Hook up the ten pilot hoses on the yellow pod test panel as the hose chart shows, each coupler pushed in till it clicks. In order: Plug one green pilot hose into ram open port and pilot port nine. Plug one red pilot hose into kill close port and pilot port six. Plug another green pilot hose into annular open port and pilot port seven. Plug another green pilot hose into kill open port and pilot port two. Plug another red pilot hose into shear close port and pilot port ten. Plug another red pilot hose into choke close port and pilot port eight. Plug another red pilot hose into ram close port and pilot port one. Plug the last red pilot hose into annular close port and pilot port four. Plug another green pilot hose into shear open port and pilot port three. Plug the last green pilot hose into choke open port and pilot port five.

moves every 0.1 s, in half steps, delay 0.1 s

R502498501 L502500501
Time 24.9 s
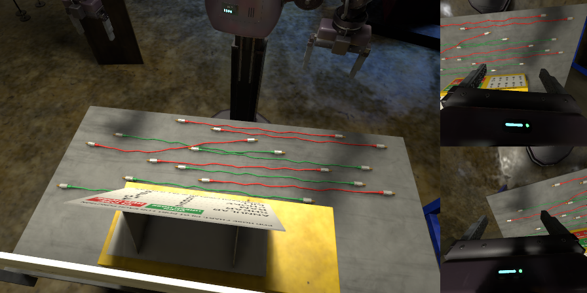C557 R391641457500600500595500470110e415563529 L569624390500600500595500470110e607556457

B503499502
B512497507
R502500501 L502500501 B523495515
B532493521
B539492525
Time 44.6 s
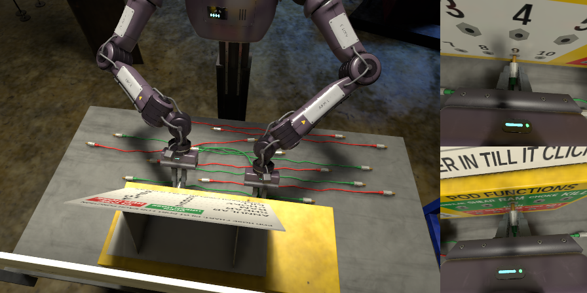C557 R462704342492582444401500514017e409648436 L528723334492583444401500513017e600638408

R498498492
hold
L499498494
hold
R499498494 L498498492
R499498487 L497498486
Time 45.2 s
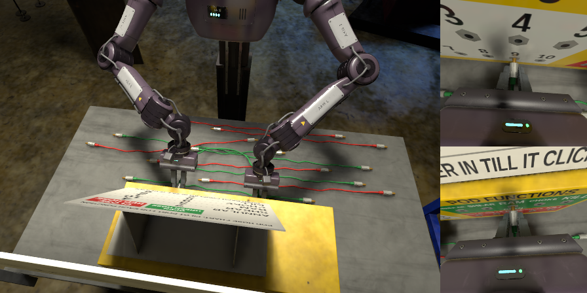C557 R462704341492583444401500514017e410648435 L528723333493583444401500514017e599639407

R497496482 L496496481
R498494477 L495494478497500501500
R496492473 L496492473
R495490466494500498500 L495492466
R495490466 L495490463493500503500
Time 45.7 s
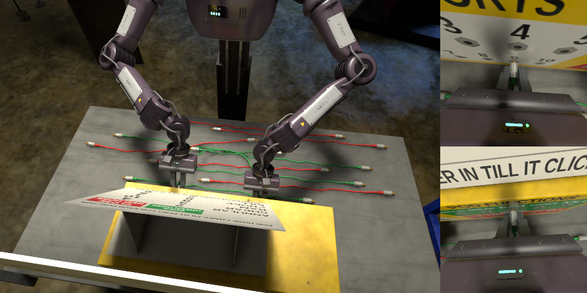C557 R462704339492583446401499513017e411648433 L528723331493583445401501514017e597639406

L494490472
R498490477 L495490478
R499494490494502498500 L496494491
R500496500496502500500 L498496499496500502500
L497496501
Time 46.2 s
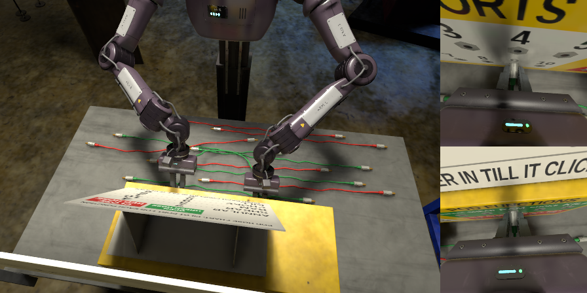C557 R462704339492583445401499514016e411647433 L528723330492583445401500514017e597639406

hold
hold
R501498503500500500500 L501498503500500500500
hold
hold
hold
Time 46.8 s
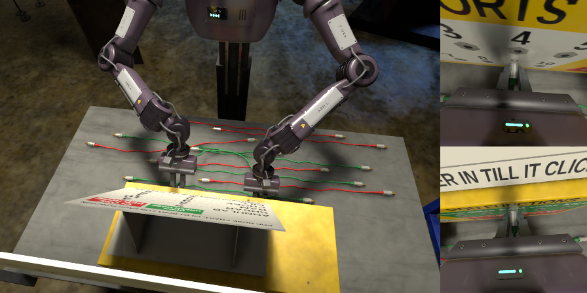C557 R462704339492583445401499514016e411648433 L528723330492583445401500514017e598638406

R500498504500500500511 L501498503500500500511
hold
hold
L500498504
hold
hold
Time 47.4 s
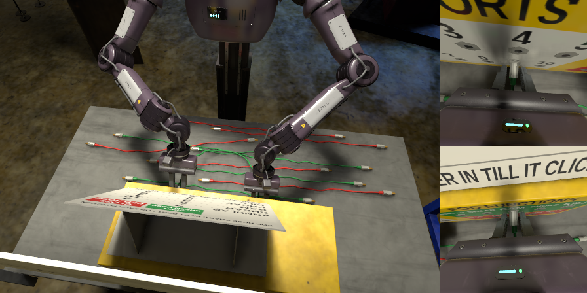C557 R462704339492583445401499514028e411648433 L528723331492583445401500514028e598638406

R500494504498500499500 L500494504
R501472513497500498500 L500474514497500501500
R502456527498504499500 L509456527497496501500
R500464548500516500500 L531464541499482502500
R498482563500526500504 L554482549500470500504
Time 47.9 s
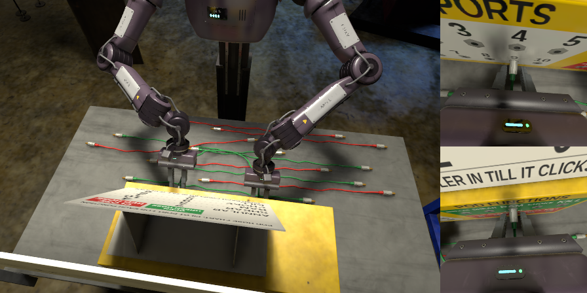C557 R462699342492583444401500515027e410648435 L528718333493582444401500513028e601637407

R495492568502530501500 L575492550501466498500
R490496565502532501500e557564544 L587496546503464499500
R485508550502532501500e558562551 L595500537502464501500
R480520539503532499500e543544544 L599504530502464501500
R475528532503534499500e521524530 L603506525503464499500
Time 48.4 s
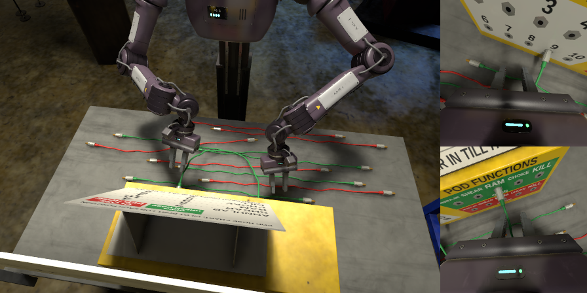C557 R459698358476583450410500543031e422664448 L552716346512583445402499478032e614635419

R474534526503532499500e505510518 L604506523503464499500
R475536524503530499500 L604506519503466499500
R474534522501530498500 L604508516503468499500
R475532520501528498500 L605506515502468501500
R474530519501528498500 L606506513503468502500
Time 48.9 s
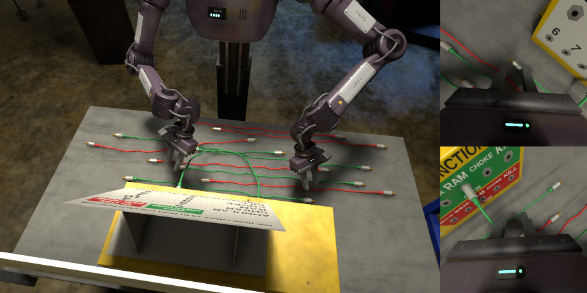C557 R453706364465584460425500566031e423666452 L578718351527584453413500450032e621631425

R475526517502528497500 L605504510503468502500
R474524514502528497500 L603504509502468501500
R474524514501526498500 L603504506502470501500
R473522513501524498500 L604504505503470502500
R474520512502526497500 L602504504503470502500
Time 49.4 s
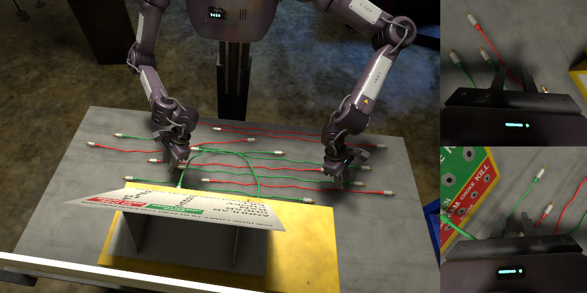C557 R447714368457586472445500583031e424667454 L608719353537586465432500427032e627625431

R475522510502526497500 L603504502502472501500
R476522508501524498500 L602504501501472503500
R474518507501524498500 L595502499501474503500
R478514505499518497500 L577500499502478501500
R485510505499512497500 L552500500500484500500
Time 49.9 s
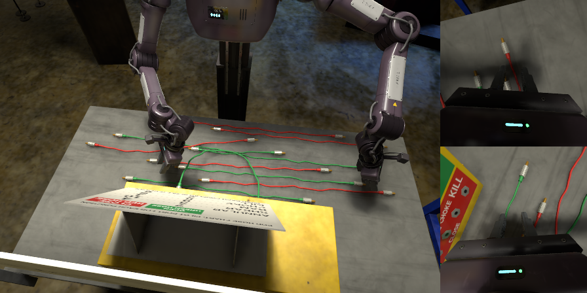C557 R440720370454587484466500594031e426668455 L636721353543588478454500411032e628623432

R491504504 L523498501
R495500504500502500500
L500496504
hold
L501500503499498497500
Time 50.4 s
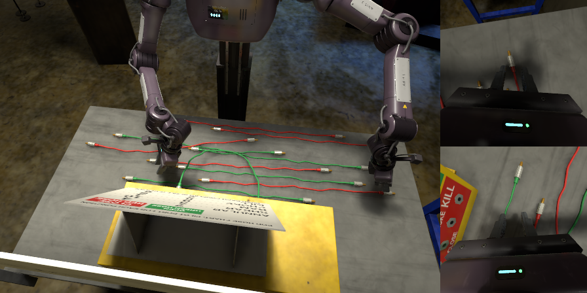C557 R438721371454588486472500596031e426668455 L643722352544588481461500408032e627624431

L507512500497488493500
L514524497496480488500
L518534497496482488500
L517542499496486491500
L514542500499492494500
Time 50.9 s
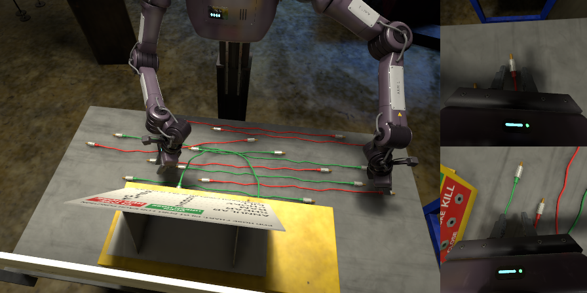C557 R438722370454588486472500596031e426668455 L647728351553584485473500404032e622631427

L509536501
L506524502498500499500
L501514503
hold
L501504503
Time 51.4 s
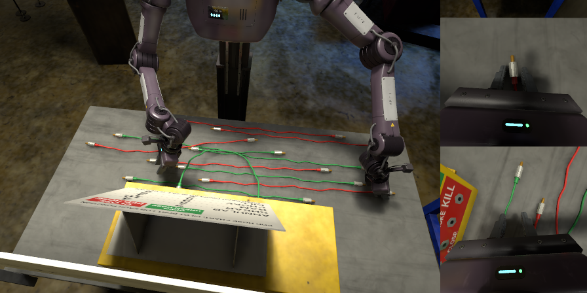C557 R438721371454588486472500596031e426668455 L649736351555582486475500403032e619634425

hold
L501504503500500500469
hold
hold
hold
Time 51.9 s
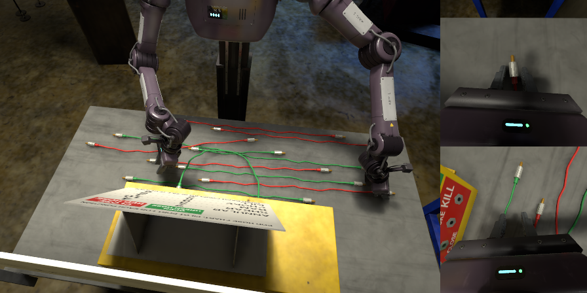C557 R438721371454588486472500596031e426668455 L649736351555582486475500403029e619635425

hold
hold
L499504502
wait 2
L493488503
L483472504
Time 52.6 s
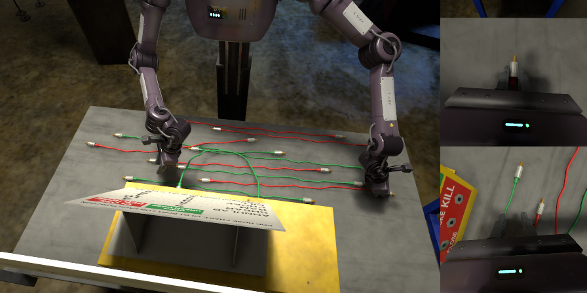C557 R438721371454588486472500596031e426668455 L649736351555582486475500403017e619635425

L463468505
L442476508
L432484509e492502490
L431492508
L432496506
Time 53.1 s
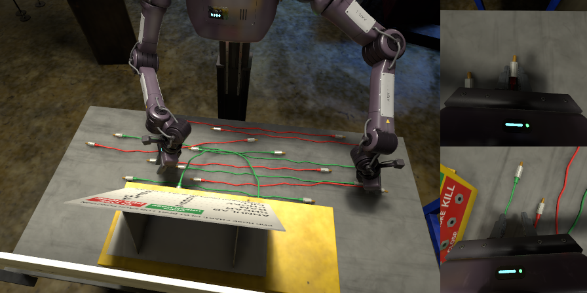C557 R438721371454588486472500596031e426668455 L638730352555582486475500403017e620633426

L432498506
L431498508
L431496508
L431496508
L431498508
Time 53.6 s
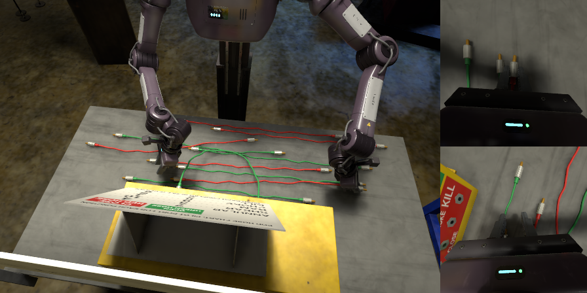C557 R438721371454588486472500596031e425668455 L620730354555582486475500403017e616637424

L431498508
L431498508
L431498508
L434498507
L446498506
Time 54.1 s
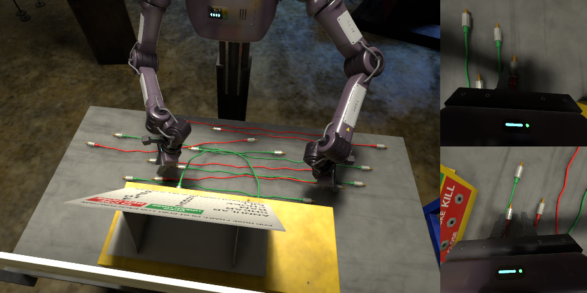C557 R438721371454588486472500596031e425668455 L601730355555582486475500403017e608644420

L461498506
L479498503
hold
hold
hold
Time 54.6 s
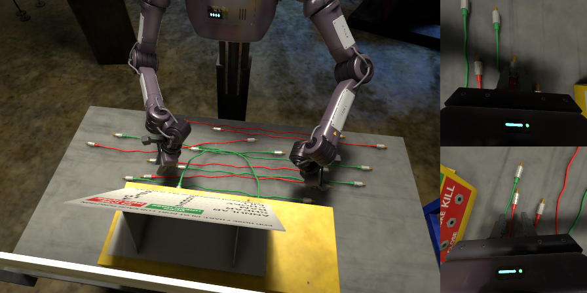C557 R438721371454588486472500596031e425668455 L592730356555582486475500403017e603648418

hold
hold
L498496503
hold
L499496502
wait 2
R473512497497508508497
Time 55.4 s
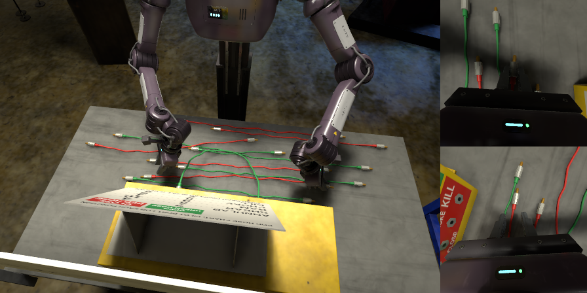C557 R438721371454588486472500596031e425668455 L592730356555582486475500403017e603648418

R448526493496516514500
R445536493497514512500
R457540496499508509500
R474534500500504504500
R488526504
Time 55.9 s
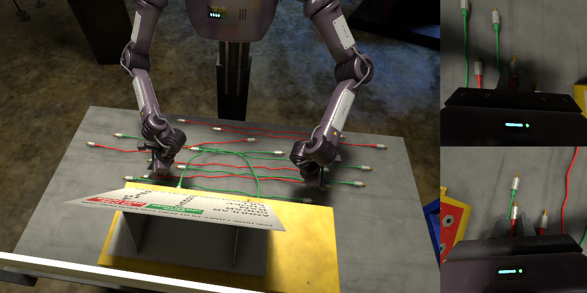C557 R427730369444583490481499598028e419662449 L592730356555582486475500403017e603648418

R495514511498500499500
R497504519
R499500523
R499502523
R498508515
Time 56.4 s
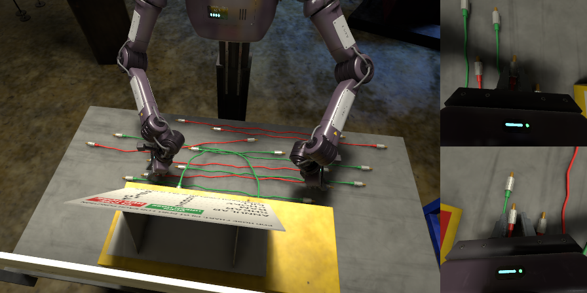C557 R426733372445583490482500598029e416663452 L592730356555582486475500403017e603648418

R499516509
R501514503
R499508502
R499504502
hold
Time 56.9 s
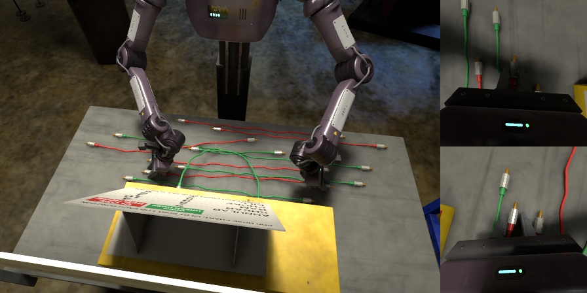C557 R426736374444583490482500598029e416662452 L592730356555582486475500403017e603647418

hold
R499504502500500500471
hold
hold
hold
hold
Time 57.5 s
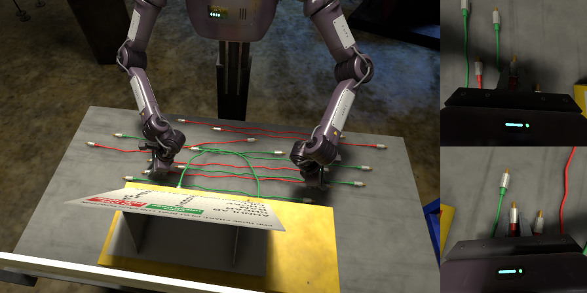C557 R426736374444582490482500598017e416662451 L592730356555582486475500403017e603648418

hold
hold
hold
R500478500501492498500 L494488501500510500500
R501452498501484498500 L489478498500520500500
R504440498500476500500 L486472496500528500500
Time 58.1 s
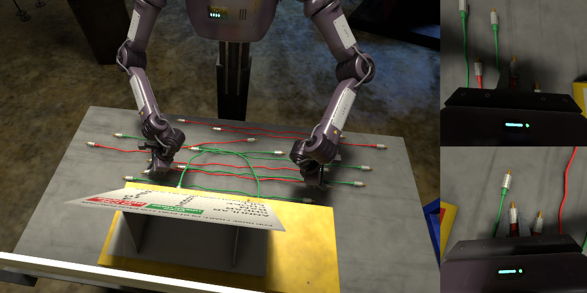C557 R426732373445583488478500597016e416662452 L591728355554582483470500405017e603647419

R508446498499470502500 L486470496500532500500
R509458496499470502500 L483472496500536500500
R510468495500470500500 L480474494500536500500
R512474493500468500500 L478476493499536502500
R512476493500468500500 L478476493499538502500
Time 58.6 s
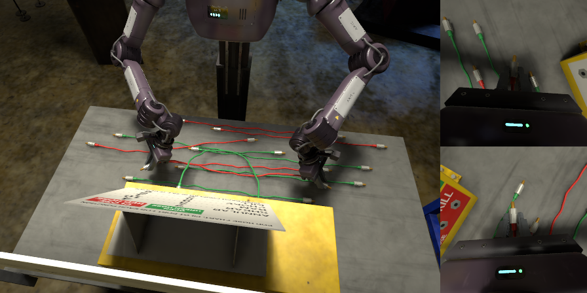C557 R429720372451582471449500586016e409659456 L586721353545582465439500421017e614639422

R512480496501470498500 L479478496500538500500
R511482498501468498500 L479478496500536500500
R511484498498468499500 L479482496500536500500
R512488496498470499500 L480484494500536500500
R510492495500468500500 L481486493499536502500
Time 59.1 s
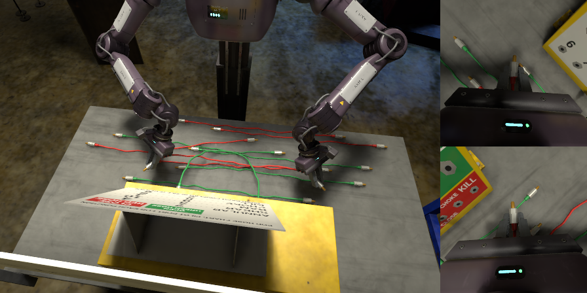C557 R432716370461582459428500569016e401653456 L581716352532582453417501444017e620631424

R508494495500468500500 L483492494499538502500
R508498495501468498500 L484496492500538500500
R510502495501468498500 L482500491500536500500
R511506490500468500500 L479506489499536502500
R509510487498470499500 L479512484499538502500
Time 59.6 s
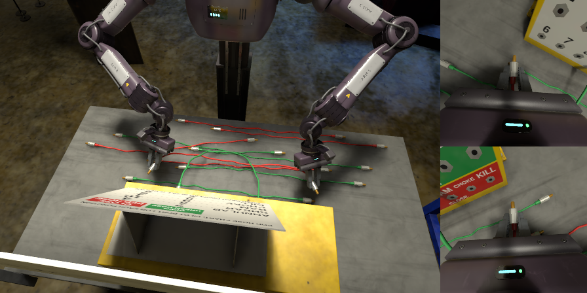C557 R436716368476583449409500541016e391640454 L575716348511583445402500479017e626623428

R508514477498470499500 L478514474500538500500
R505516463500468500500 L478516464498536499500
R503516447500472500500 L477518454500532500500
R499516438500476500500 L481516445500528500500
R497516448500486500500 L486514451500516500500
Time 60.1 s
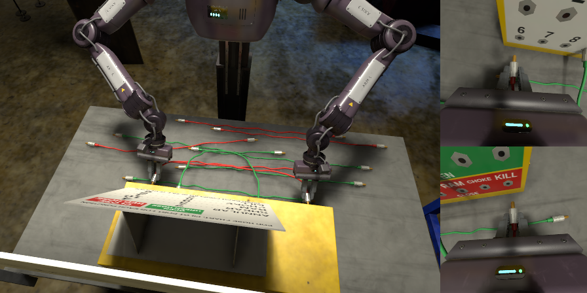C557 R437720357490583445402500518016e390637450 L570720339495583444400500509017e624625426

R495512466 L493512470
R499504487 L497504486
R499498502498500499500
R497498505 L500496504
R498500503
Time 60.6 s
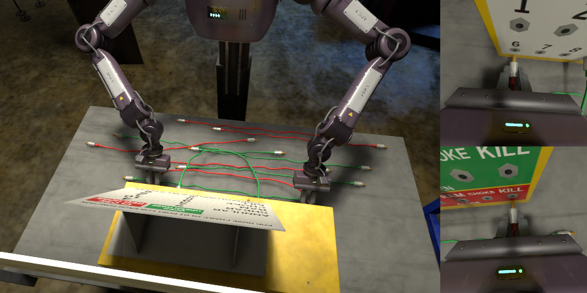C557 R436723351492583444401500514016e393638446 L569723332492583444401500513017e620628421

hold
hold
L500500500
R499498502
hold
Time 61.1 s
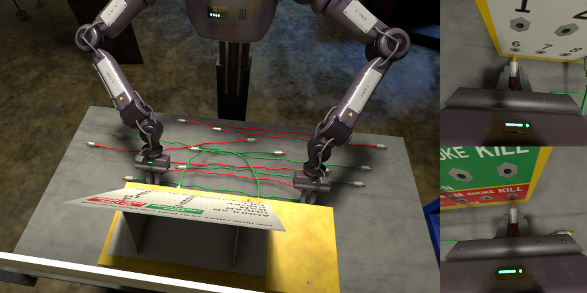C557 R436723351492583444401500514016e393638446 L569723332492583444401500513017e620628421

hold
R498498489 L499498490
R496498476 L498498480500502500500
R497498475 L496498476
R496498476 L495498478
R495496475 L496494476
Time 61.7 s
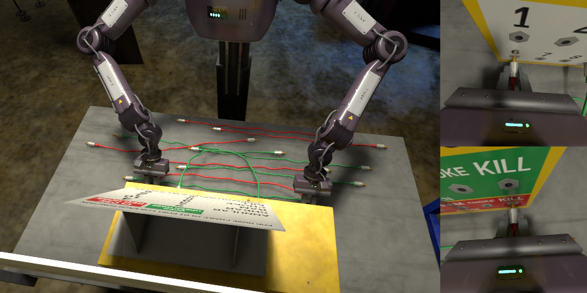C557 R436723346492583444401500514016e395639444 L568723328492583445401500514017e618629419

R494494468497500501500 L496494469497500501500
R495492466 L497492465494500501500
R493490462 L495490463
R494490465493500500500 L495490463
R496490473 L497490475
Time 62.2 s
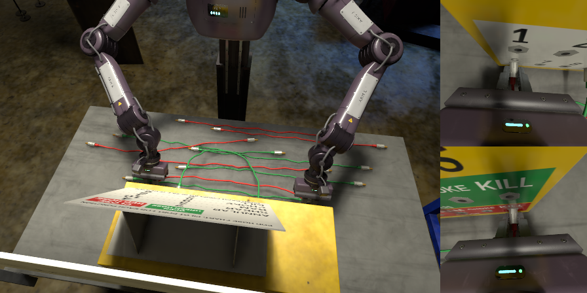C557 R435723344492584446401499513017e398639440 L568723325492584446401500515017e615630416

R498494485494502498500 L497494486
R499496494 L499496497494498501500
R499496497496500500500 L500496500
hold
hold
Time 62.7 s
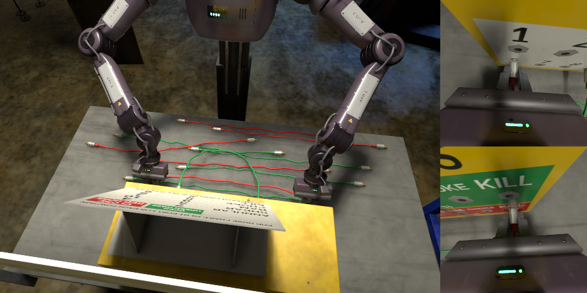C557 R435723344492583445401500513016e396639441 L568723325492583445401500514017e616630417

R501498503500500500500 L501498503500500500500
hold
hold
hold
R501498503500500500511 L501498503500500500511
hold
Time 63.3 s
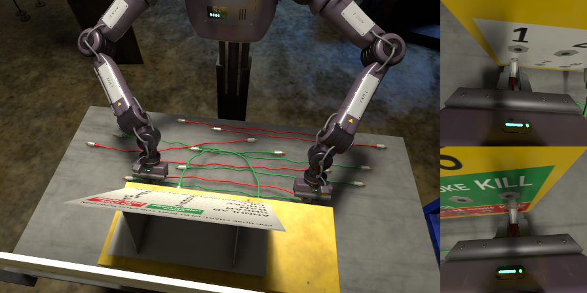C557 R435723344492583445401500514016e396639442 L568723325492583445401500514017e616630418

hold
hold
hold
hold
R498498503 L498496503
R499480509497500501500 L500478512497498501500
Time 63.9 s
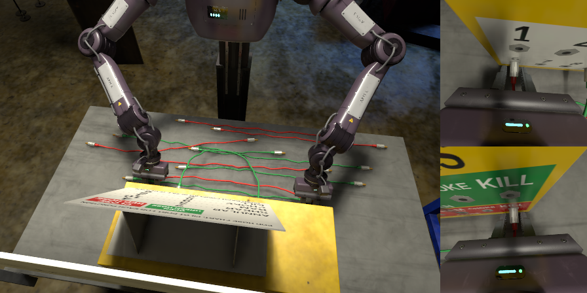C557 R435723344492583445401500514027e396639442 L568723326492583445401500514028e616630418

R502458520496502500500 L502458523
R499460542498514499500 L509460541497488501500
R496476562500526500504 L514474556500472500504
R493490567500534500500 L518490561501464498500
R489496562501536498500 L520496558501464498500
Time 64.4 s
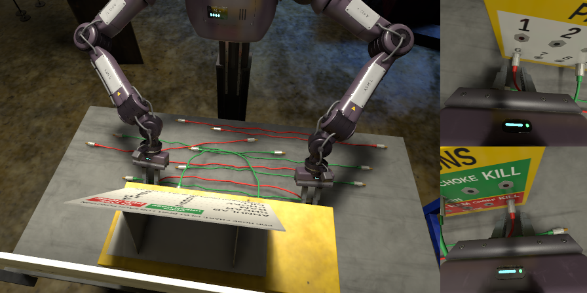C557 R435715354485582445404500527027e392638448 L570715336500583443400500500028e623625424

R484502551503536499500 L520502546502464501500
R481504540503536499500 L518506535503462502500
R481508533503536499500 L519508529504462500500
R479510529503536499500 L520508525503464499500
R478510527504536498500 L519508522503464499500
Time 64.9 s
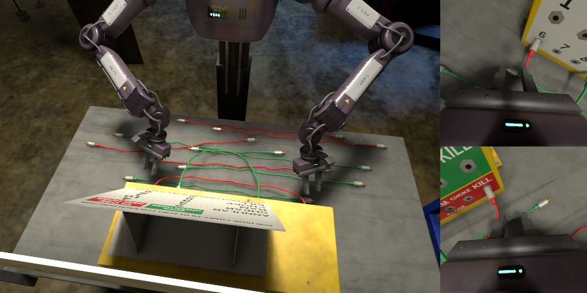C557 R431717366469584455418500558031e395645452 L576717346519584449406500465032e622628425

R476508523504536498500 L519508519503464502500
R474508519504536498500 L519506512503462502500
R473508513504536498500 L519508507503462502500
R472508506502536497500 L519508500503464502500
R469508499501536498500 L519506493503464502500
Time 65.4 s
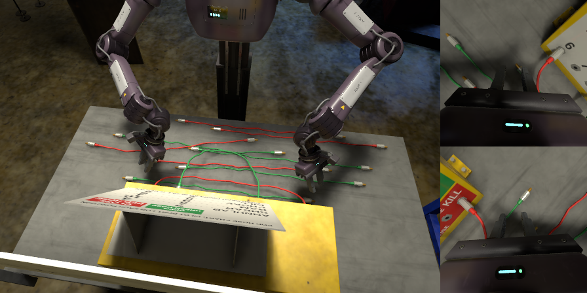C557 R424719370459586469440500580031e403654454 L581719349532585459422499437032e618634423

R468506494501534498500 L518506487503462502500
R469506490502534497500e545524486 L516508482503464502500
R473506487502530497500e539518484 L512506481503470502500
R480504490501522498500 L509502487502478501500
R487500494500512500500 L504500493500488500500
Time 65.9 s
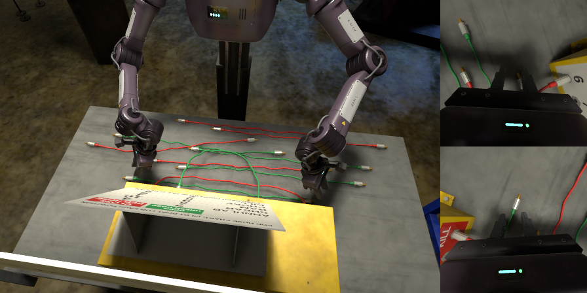C557 R416722368454588486471500596031e415661451 L586722344541588475448500414032e607641416

L503498499
hold
hold
hold
hold
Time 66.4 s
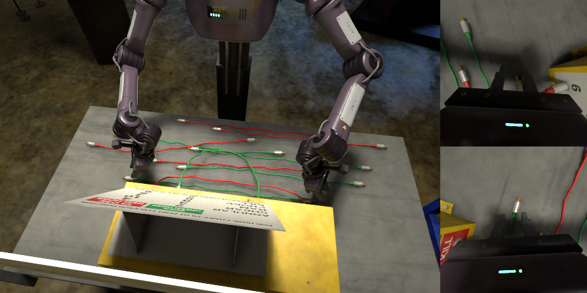C557 R415722367454588488474500597031e415661450 L587722344542588477451500413032e606641415

hold
R501496503
R500496504
hold
hold
hold
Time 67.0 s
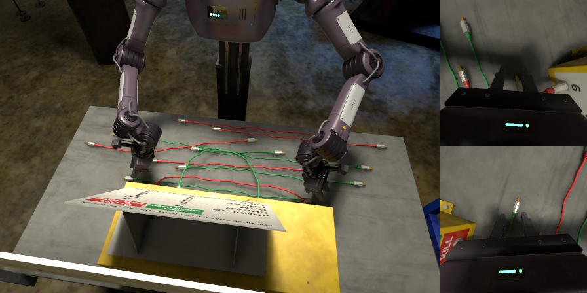C557 R415721367454588488474500596031e415661450 L587722344542588477451500413032e606641415

R493506500498512506500
R484516499497526512500
R481532500497528512500
R481542500498524511500
R480546502498516506500
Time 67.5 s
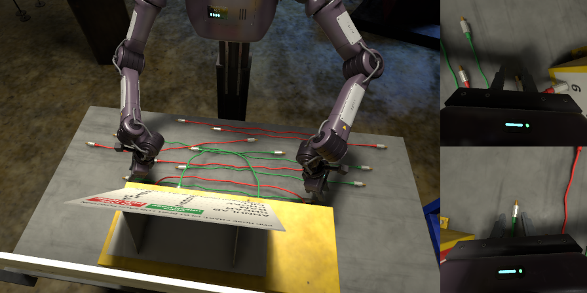C557 R411728367445583496493500600031e416659445 L587722344542588477451500413032e606641415

R483542504499506502500
R490532505
R495518504
R498508503
hold
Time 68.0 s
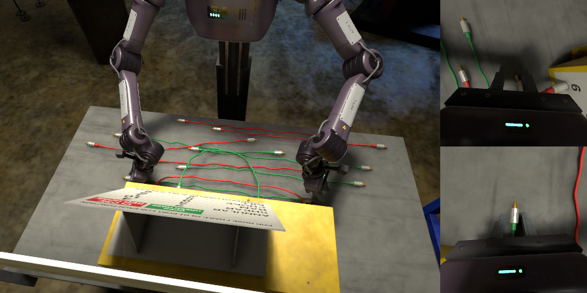C557 R408736367444583497495500600031e414657443 L587722344542588477451500413032e606641415

hold
R498502503500500500469
hold
hold
hold
hold
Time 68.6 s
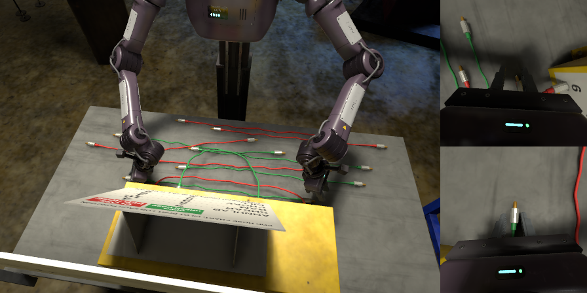C557 R408736367443582497495500600017e414657443 L587722344542588477451500413032e606641415

hold
R501502503
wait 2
R509492501
R522484500
R537482498
